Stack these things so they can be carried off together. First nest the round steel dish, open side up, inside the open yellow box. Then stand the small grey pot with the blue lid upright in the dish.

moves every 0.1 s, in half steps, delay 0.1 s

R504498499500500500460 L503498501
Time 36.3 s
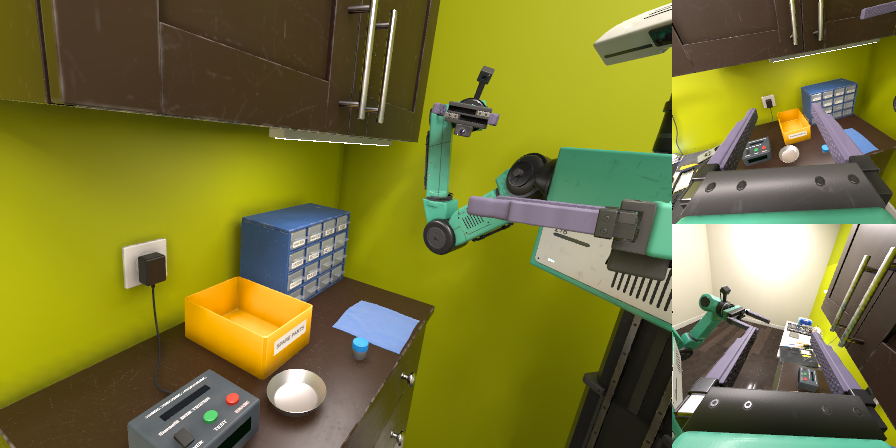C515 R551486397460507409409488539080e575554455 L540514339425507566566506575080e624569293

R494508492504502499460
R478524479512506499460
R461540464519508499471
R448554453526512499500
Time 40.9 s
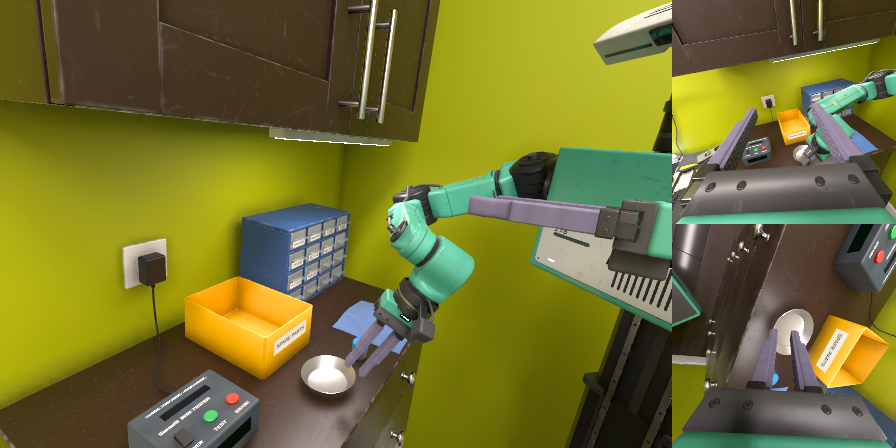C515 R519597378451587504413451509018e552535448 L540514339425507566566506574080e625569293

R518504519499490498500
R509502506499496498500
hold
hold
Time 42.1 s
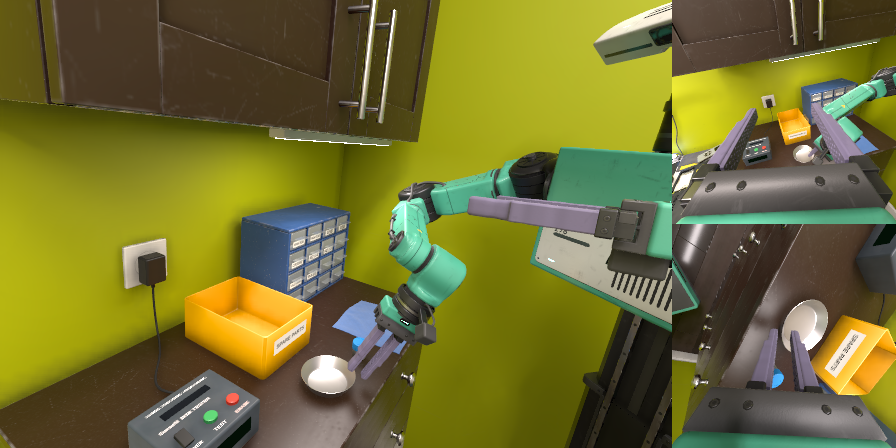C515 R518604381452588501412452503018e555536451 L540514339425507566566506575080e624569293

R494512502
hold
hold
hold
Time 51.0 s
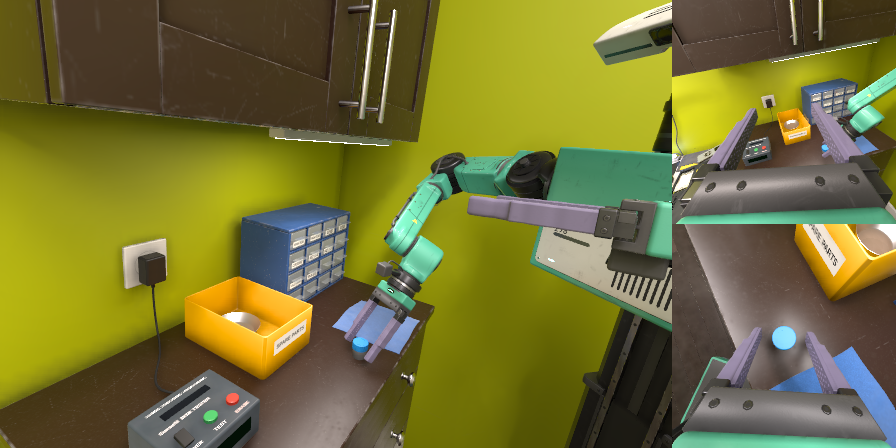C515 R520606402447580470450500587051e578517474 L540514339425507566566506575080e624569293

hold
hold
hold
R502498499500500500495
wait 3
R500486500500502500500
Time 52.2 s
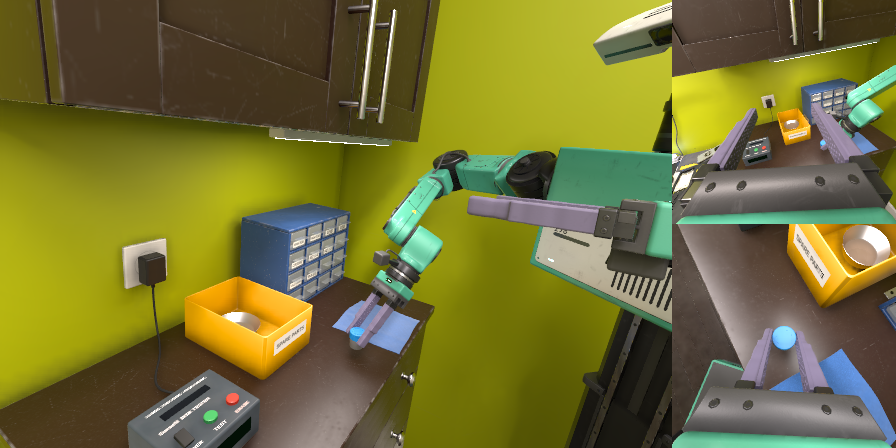C515 R516597403446580474456500590032e579515474 L540514339425507566566506575080e624569293

R439442510500530500500
R432442510500532500500
R429442513501534502500
R426450512501534502500
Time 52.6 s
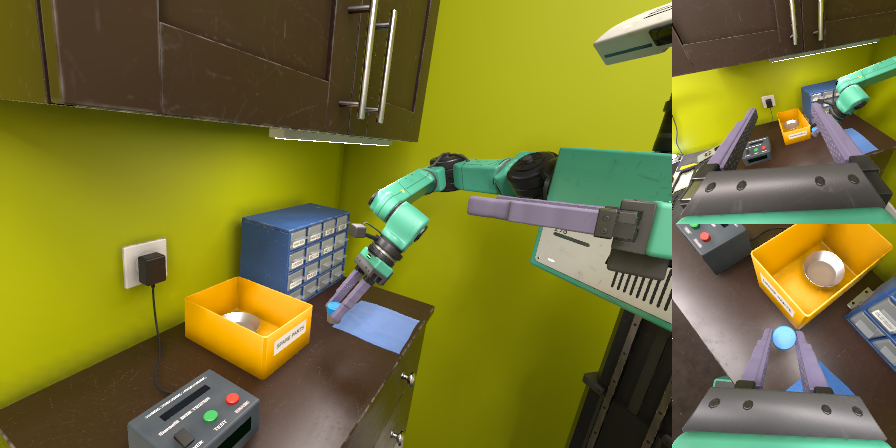C515 R501584405442580488479500598032e574518472 L540514339425507566566506575080e624569293

R423460512499534503500e450522469
R420474514499536503500e447526461
R415486515501536502500e445530455
R415496515501534502500e441524446
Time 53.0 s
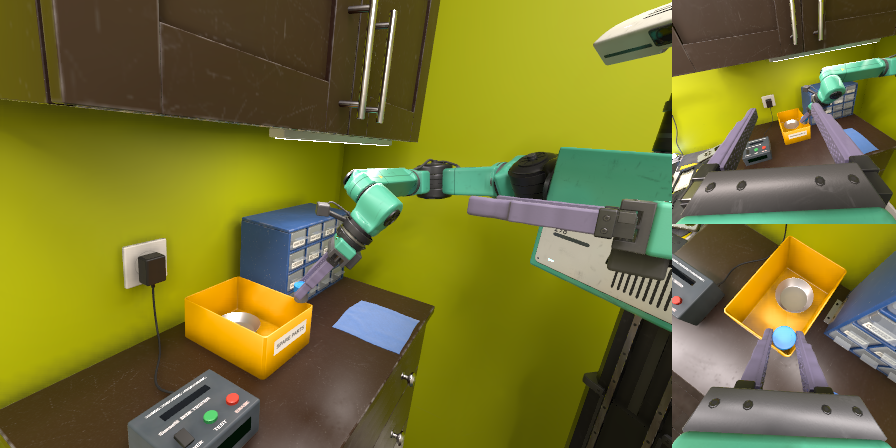C515 R483579408441580503506500600032e562524463 L540514339425507566566506575080e624569293

R413496514501534502500e447524444
R415496515501532502500e450522437
R421498513501530502500e453514435
R437498511501526504500e460506442
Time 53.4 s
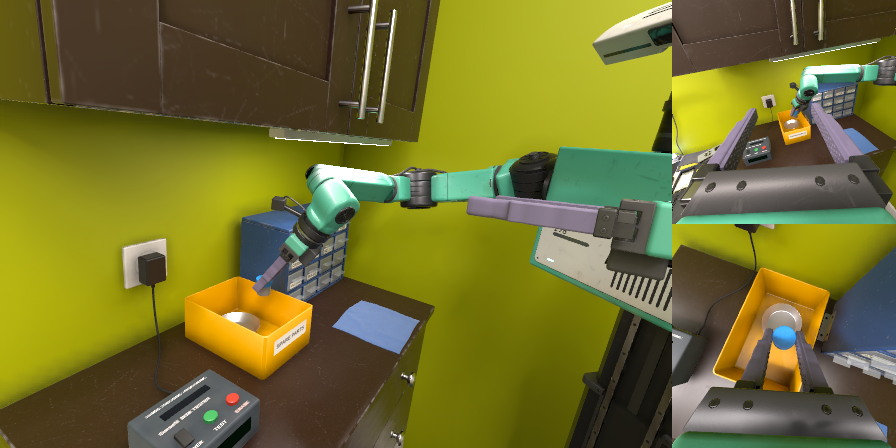C515 R464578411444581518531500595032e551528450 L540514339425507566566506575080e625569293

R455498509501518504500
R476498504501510502500
R494498502
hold
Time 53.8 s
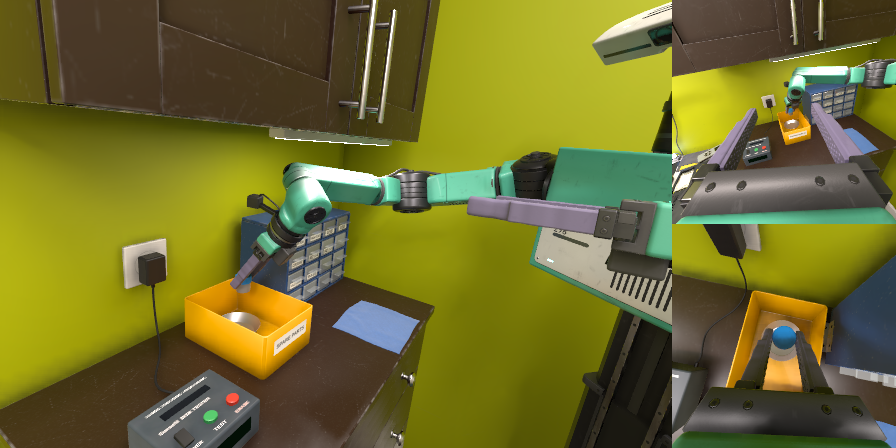C515 R457578412445580524540500592032e547528444 L540514339425507566566506575080e624569293

hold
hold
hold
R498516501
R497536502
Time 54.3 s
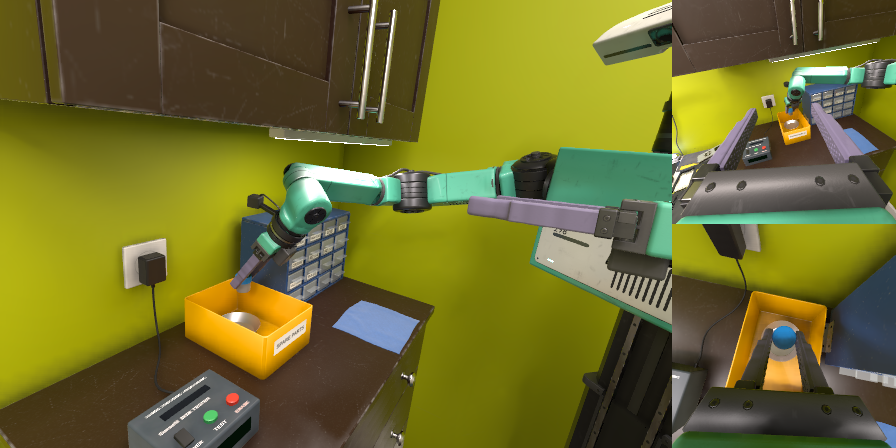C515 R457579412445580524540500592032e547528443 L540514339425507566566506575080e624569293

R495554503
R492566506
R491564504
R495558503
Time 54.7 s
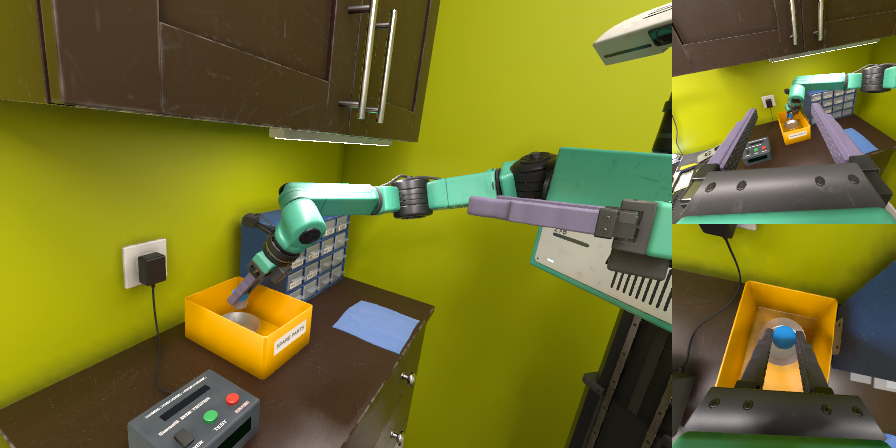C515 R455592413445580524540500592032e546533440 L540514339425507566566506575080e624569293

R498546501
R500536500
R503522501
R504514499
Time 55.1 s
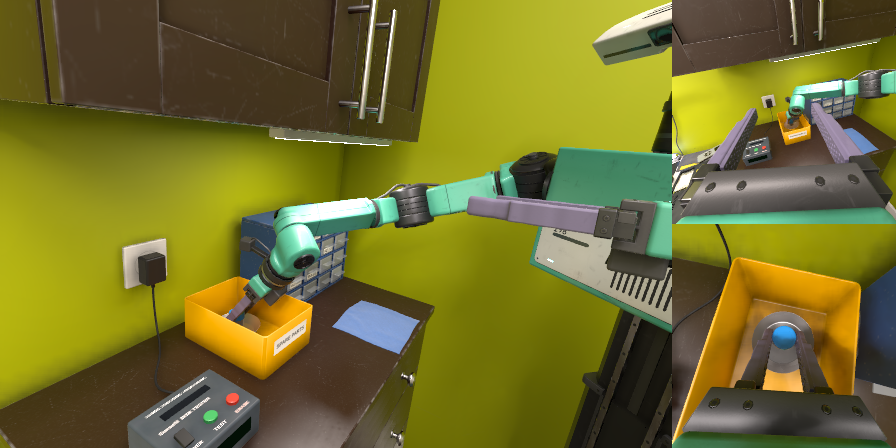C515 R454602414445580524540500592032e546536437 L540514339425507566566506575080e624569293

R503506501
hold
hold
R503498501500500500515
R503498501500500500513
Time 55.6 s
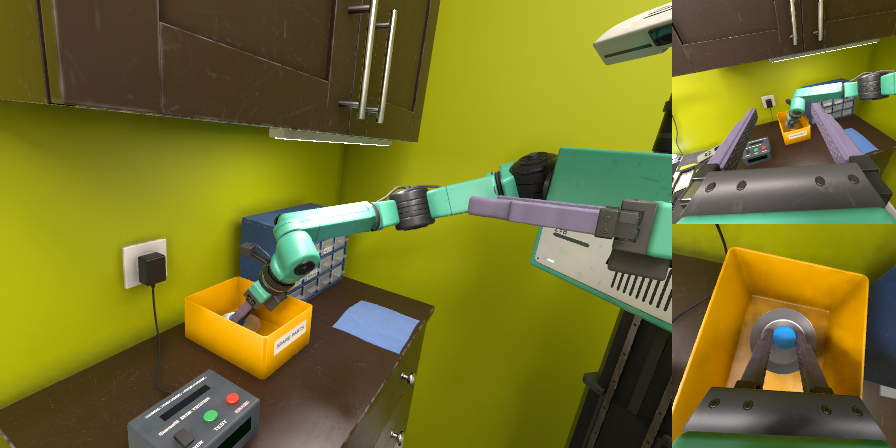C515 R454604414445580524539500592032e547536437 L540514339425507566566506575080e624569293

hold
hold
R504492499
R508480497
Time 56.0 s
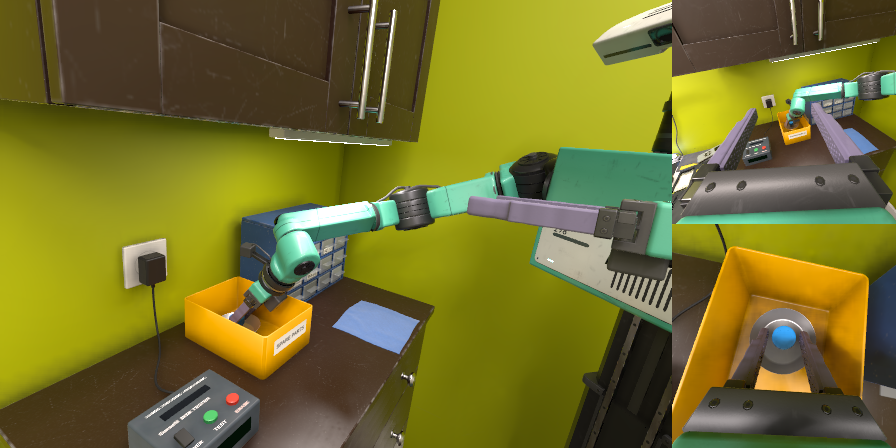C515 R454604414445580524539500592045e547536437 L540514339425507566566506575080e624569293

R511462495
R517446493
R528436491
R537430487500500500500
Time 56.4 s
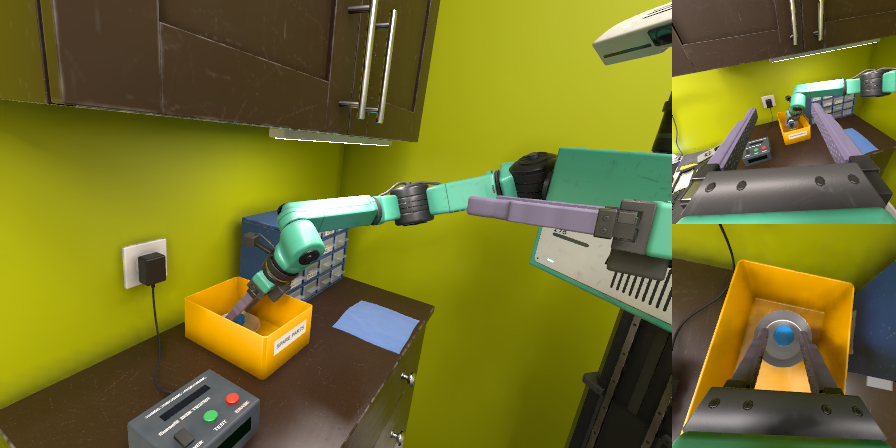C515 R457594412445580524539500592045e548533442 L540514339425507566566506575080e624569293

R550432480500500500535
R564442473
R573454469
R579464467
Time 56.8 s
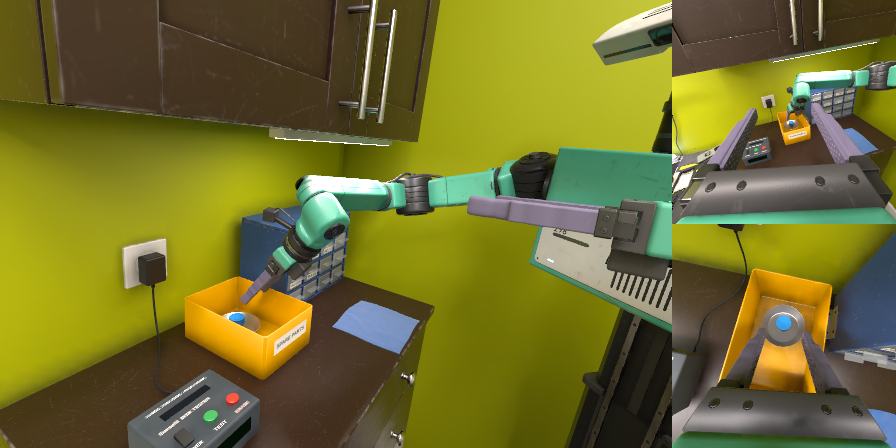C515 R469581407444579523539501592080e550529449 L540514339425507566566506574080e624569293

R574474471
R559482476
R537488484
R517494493
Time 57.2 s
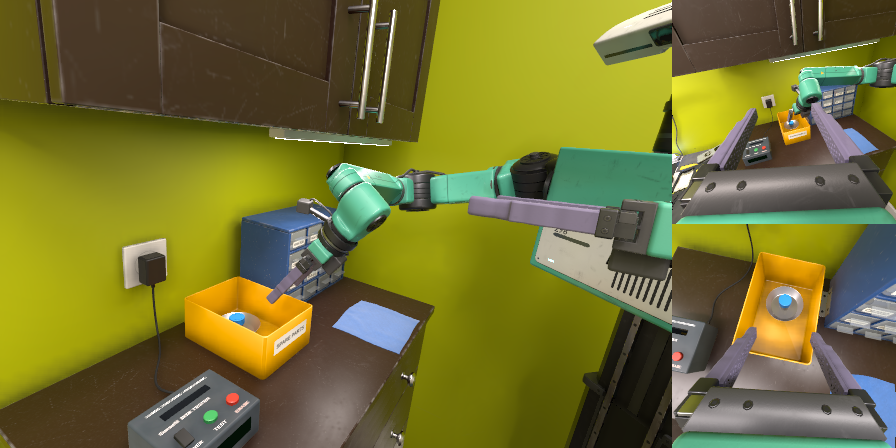C515 R483576402444579523539501592080e551528451 L540514339425507566566506574080e624569293

R506498498
hold
hold
hold
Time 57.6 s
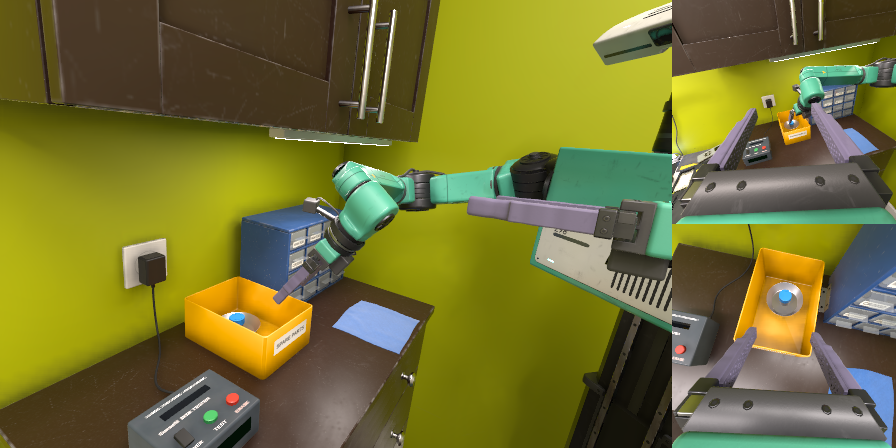C515 R484575401445580524539500592080e551528451 L540514339425507566566506575080e624569293

hold
R503498498
hold
hold
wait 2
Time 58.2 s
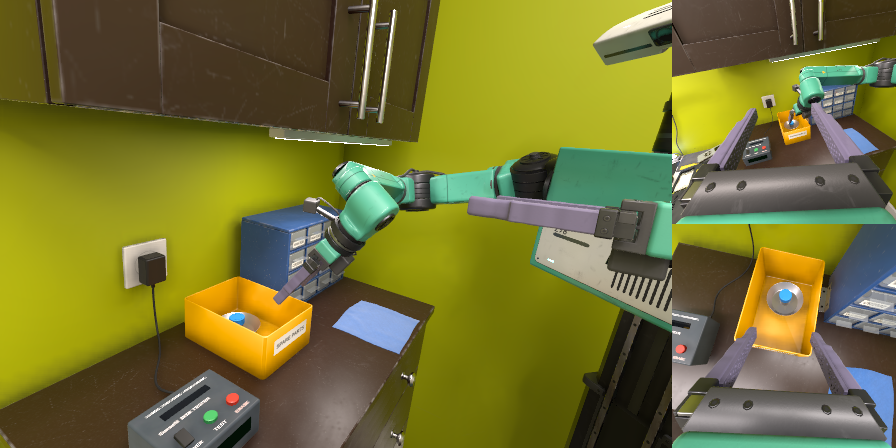C515 R484575401445580524539500592080e551528451 L540514339425507566566506575080e624569293

hold
hold
hold
hold
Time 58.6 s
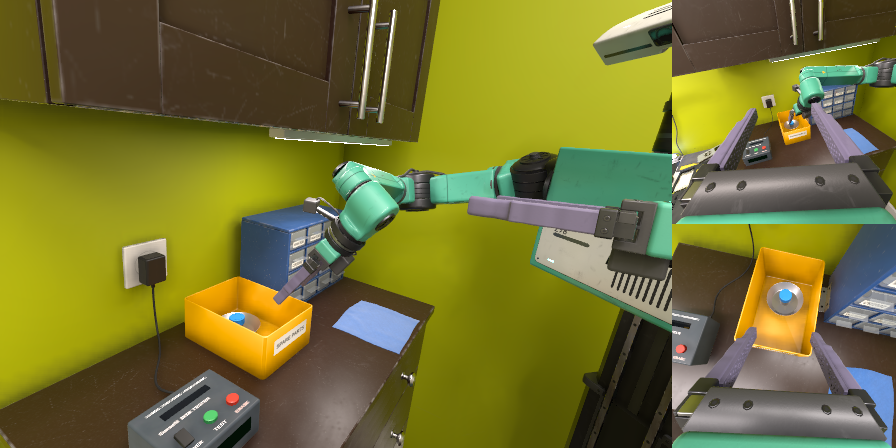C515 R484575401445580524539500592080e551528451 L540514339425507566566506575080e624569293

hold
hold
hold
hold
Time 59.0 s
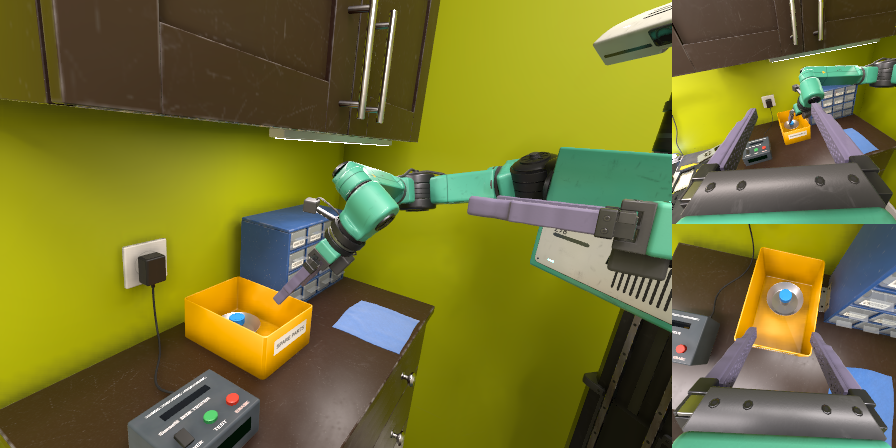C515 R484575401445580524539500592080e551528451 L540514339425507566566506575080e624569293

done
